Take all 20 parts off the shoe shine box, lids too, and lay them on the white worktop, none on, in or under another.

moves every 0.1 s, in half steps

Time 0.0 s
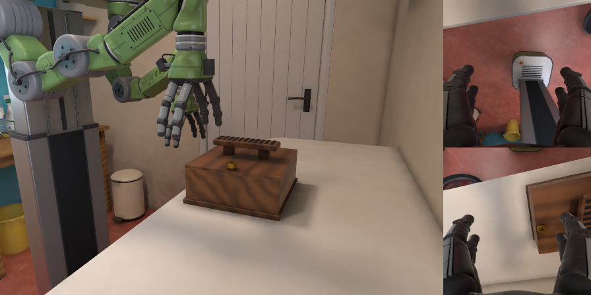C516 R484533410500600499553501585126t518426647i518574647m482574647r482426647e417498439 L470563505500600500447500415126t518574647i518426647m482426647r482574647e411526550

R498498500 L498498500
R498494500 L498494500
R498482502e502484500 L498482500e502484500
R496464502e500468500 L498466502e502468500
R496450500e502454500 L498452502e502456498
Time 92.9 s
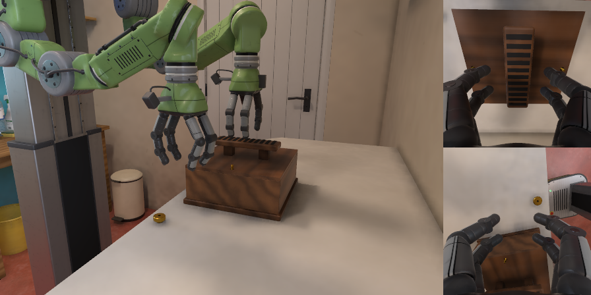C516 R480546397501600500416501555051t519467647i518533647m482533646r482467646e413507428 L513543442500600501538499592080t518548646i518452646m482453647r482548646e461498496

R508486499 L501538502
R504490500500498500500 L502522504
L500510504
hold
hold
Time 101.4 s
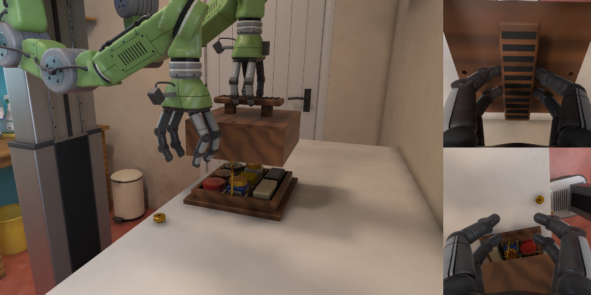C516 R482545396501600500415501553051t519467647i518533647m482533646r482467646e415506428 L514522443500600500538500593043t518531646i518472646m482472646r482531646e463483495

L497482503
L497482503
L497482503
L497482503
L499484503
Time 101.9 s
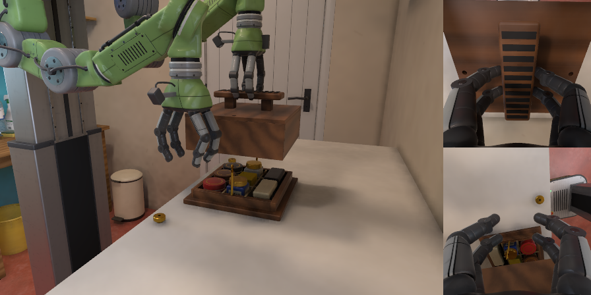C516 R482545396501600500415501553051t519467647i518533647m482533646r482467646e415506428 L514519443500600500538500593043t518531646i518472646m482472646r482531646e463480495

L499486503
L498484501
L496484502
L494486502
hold
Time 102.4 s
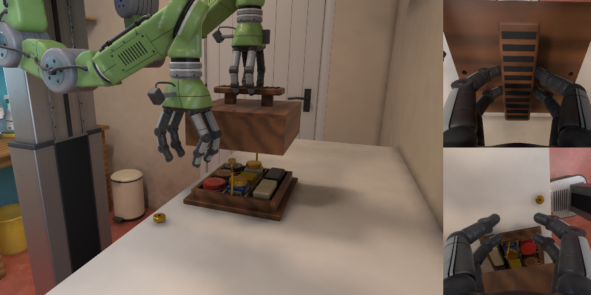C516 R482545396501600500415501553051t519467647i518533647m482533646r482467646e415506428 L514516443500600500538500593043t518531646i518472646m482472646r482531646e463478495

hold
hold
hold
R499504503 L510500520
L523500540
L535498564
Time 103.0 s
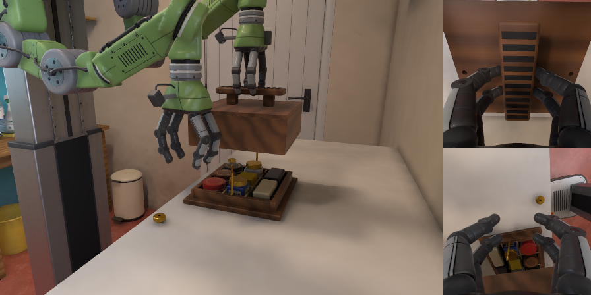C516 R482546396501600500415501553051t519467647i518533647m482533646r482467646e415506428 L516517446500600500538500593043t518531646i518472646m482472646r482531646e463478497

L543494578
L545494583e519506531
L544494581
R496498502 L544494581
L547492582
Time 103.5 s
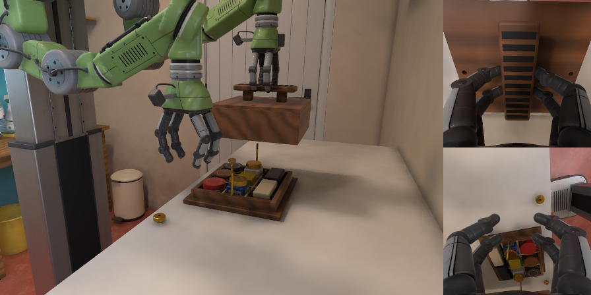C516 R482546397501600500415501553051t519467647i518533647m482533646r482467646e415506428 L529516467499600499538501593043t518531646i518472646m482472646r482531646e467479506

L544498581
L544500581
L546498581
L548496580
L545500579
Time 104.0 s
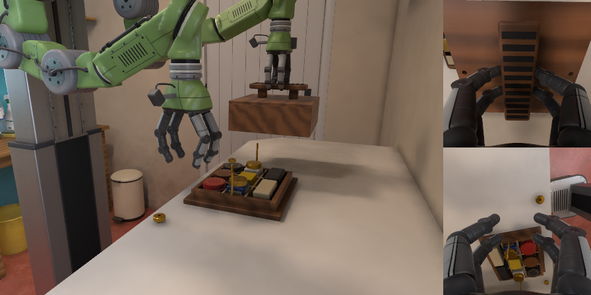C516 R482546397501600500415501553051t519467647i518533647m482533646r482467646e415506428 L542517489499600499538501593043t518531646i518472646m482472646r482531646e473478514

L543506578
L540508577
L542508576
L542510576
L544512577
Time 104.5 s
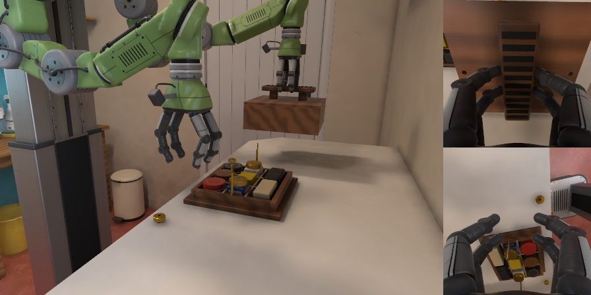C516 R482546397501600500415501553051t519467647i518533647m482533646r482467646e415506428 L553520507499600499538501593043t518531646i518472646m482472646r482531646e481479522

L543514578
L541514578
L541516578
L542516576
L542518576m499546477
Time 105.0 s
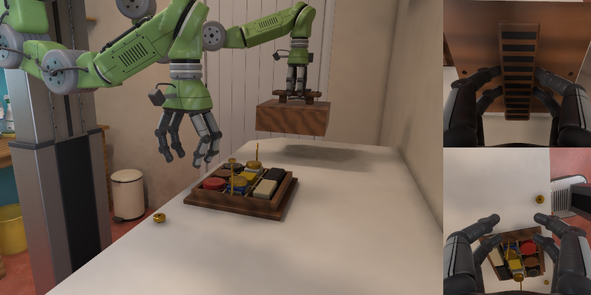C516 R482546397501600500415501553051t519467647i518533647m482533646r482467646e415506428 L566527530499600499538501593043t518531646i518472646m482472646r482531646e491479531

L542518576
L544518577
L543520573
L533538560
L519558542
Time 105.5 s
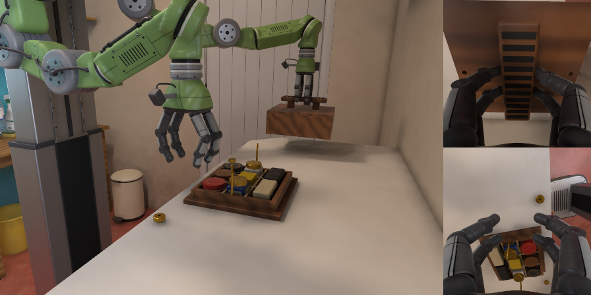C516 R482546397501600500415501553051t519467647i518533647m482533646r482467646e415506428 L578535550498600499538501593043t518531646i518472646m482472646r482531646e502476540

L505564517
L498556501
L495544493
L495530493
L496512495
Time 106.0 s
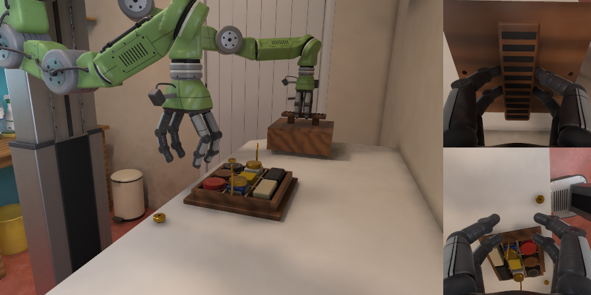C516 R482546397501600500415501553051t519467647i518533647m482533646r482467646e415506428 L579550553499600500538501593043t518530646i518472646m482472646r482531646e503482542

hold
hold
hold
hold
hold
L494492496
